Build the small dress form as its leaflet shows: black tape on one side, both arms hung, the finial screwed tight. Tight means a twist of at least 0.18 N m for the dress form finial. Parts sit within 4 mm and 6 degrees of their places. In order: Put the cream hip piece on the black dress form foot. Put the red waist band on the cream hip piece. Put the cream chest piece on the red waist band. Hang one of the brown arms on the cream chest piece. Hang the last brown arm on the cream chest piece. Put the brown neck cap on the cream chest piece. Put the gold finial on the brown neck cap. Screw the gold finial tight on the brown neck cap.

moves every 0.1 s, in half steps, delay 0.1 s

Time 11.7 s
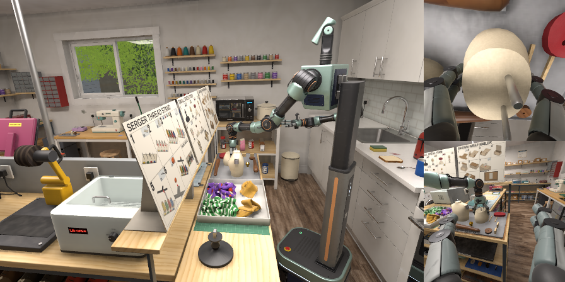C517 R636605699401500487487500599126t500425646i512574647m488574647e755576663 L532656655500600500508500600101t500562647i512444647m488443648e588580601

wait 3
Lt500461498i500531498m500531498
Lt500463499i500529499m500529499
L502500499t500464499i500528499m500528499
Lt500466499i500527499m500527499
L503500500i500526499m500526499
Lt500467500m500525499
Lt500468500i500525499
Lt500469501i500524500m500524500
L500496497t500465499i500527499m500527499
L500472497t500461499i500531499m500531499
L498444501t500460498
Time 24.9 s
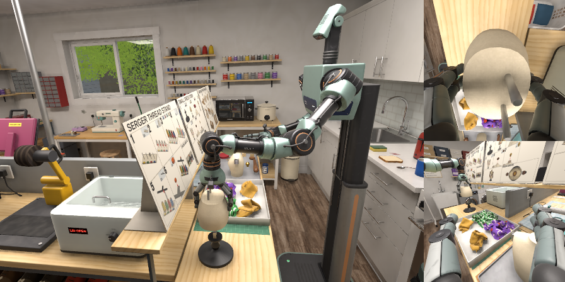C517 R562605597428500431431500572126t500425646i512574647m488574647e679576640 L498614431500600499401500511100t500561646i512444647m488444647e575563448

L504496499
hold
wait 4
L501496502
hold
hold
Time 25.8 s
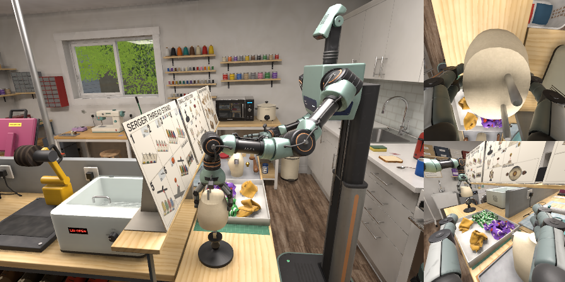C517 R562605597428500431431500572126t500425646i512574647m488574647e679576640 L497614431499600499401500511100t500561646i512444647m488444647e576564447

hold
L506522501
L506548501499500498500
L507558502
L504546502
L506526501
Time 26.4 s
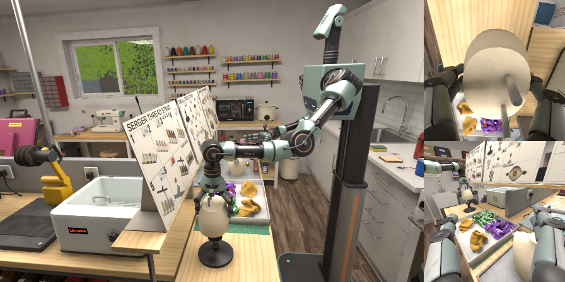C517 R562605597428500431431500572126t500425646i512574647m488574647e679576640 L498623431500600499401501511100t500561646i512444647m488444647e575565449

hold
L503496500
hold
hold
hold
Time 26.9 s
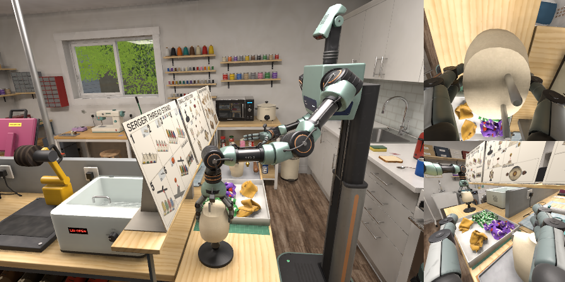C517 R563605597428500431431500572126t500425646i512574647m488574647e679576640 L498627431500600499401500511100t500561646i512444647m488444647e576565450

hold
L503498500
L502502499
L502506499
L503508500
L503508500
L503508500
